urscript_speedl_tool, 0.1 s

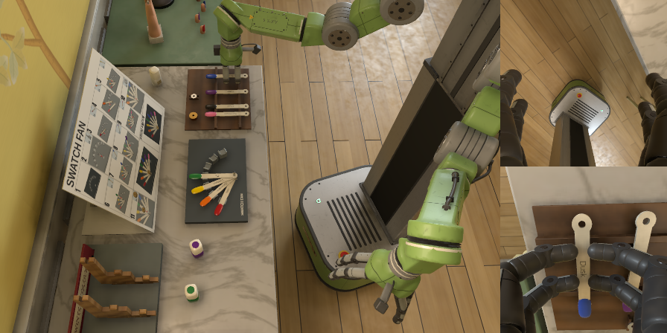R -42 1078 980, 0 100 0, 3 0 -100, 8, tips 18 -12 131, 18 12 131, -18 12 131, -18 -13 131. L 255 884 235, -16 99 -4, -83 -11 55, 126, tips 18 74 147, 18 -74 147, -18 -74 147, -18 74 147. Base. Camera 1898, 1 86 51, 100 -2 0

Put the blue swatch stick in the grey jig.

speedl(in_tool([-0.007, 0.048, -0.133, 0.05, -0.29, 0.12]), a=5) # right
rq_move(255) # right
set_thumb([0.000, 0.000, 0.000]) # right
set_index([0.000, 0.000, 0.000]) # right
set_middle([0.000, 0.000, 0.000]) # right
set_ring([0.000, 0.000, 0.000]) # right
speedl(in_tool([0.000, 0.000, 0.000, 0.00, 0.00, 0.00]), a=5) # left
rq_move(0) # left
set_thumb([0.000, 0.000, 0.000]) # left
set_index([0.000, 0.000, 0.000]) # left
set_middle([0.000, 0.000, 0.000]) # left
set_ring([0.000, 0.000, 0.000]) # left
set_base([0.000, 0.000, 0.00])
